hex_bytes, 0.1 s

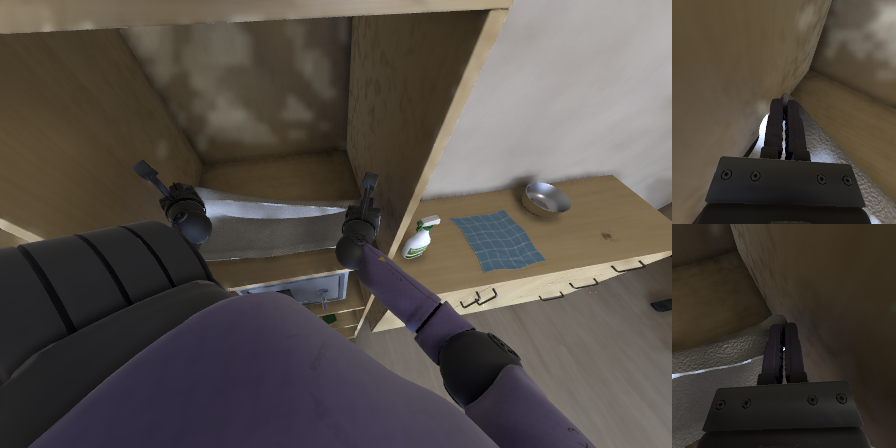R 76 405 343, 25 34 91, 97 -12 -23, 3. L -374 387 368, -60 23 76, 78 1 62, 3. Head 35 55. Camera 1749, 0 82 57, 100 0 0

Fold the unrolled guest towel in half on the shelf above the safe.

7FC7FA80C7FF8147F9FFF7E482D8497E07EB80DFC3800800
